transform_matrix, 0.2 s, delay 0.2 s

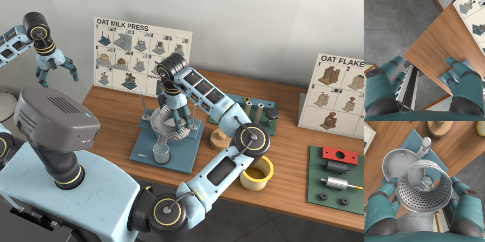R 446 -84 209, -1 -1 -100, -60 -80 1, 94, tips 19 -55 132, 19 55 132, -19 55 132, -19 -55 132. L 402 329 270, 0 0 -100, 79 -61 0, 84, tips 18 50 131, 19 -50 131, -19 -50 131, -19 50 131. Base. Camera -166 -380 1083, 55 24 -80, 38 -92 -2
right matrix: 0.797 -0.604 -0.014 0.446 -0.604 -0.797 -0.007 -0.084 -0.007 0.014 -1.000 0.209; gripper: 0.094; thumb: 0.019 -0.055 0.132; index: 0.019 0.055 0.132; middle: -0.019 0.055 0.132; ring: -0.019 -0.055 0.132
left matrix: 0.615 0.789 -0.003 0.402 0.789 -0.615 0.003 0.329 0.001 -0.004 -1.000 0.270; gripper: 0.084; thumb: 0.018 0.050 0.131; index: 0.019 -0.050 0.131; middle: -0.019 -0.050 0.131; ring: -0.019 0.050 0.131
base: 0.000 0.000 0.000

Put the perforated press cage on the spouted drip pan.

right matrix: 0.797 -0.605 -0.002 0.495 -0.605 -0.797 0.002 -0.036 -0.003 0.000 -1.000 0.195; gripper: 0.079; thumb: 0.019 -0.046 0.133; index: 0.019 0.040 0.134; middle: -0.019 0.040 0.134; ring: -0.019 -0.041 0.134
left matrix: 0.615 0.789 -0.003 0.402 0.789 -0.615 0.003 0.330 0.001 -0.004 -1.000 0.270; gripper: 0.083; index: 0.019 -0.050 0.132
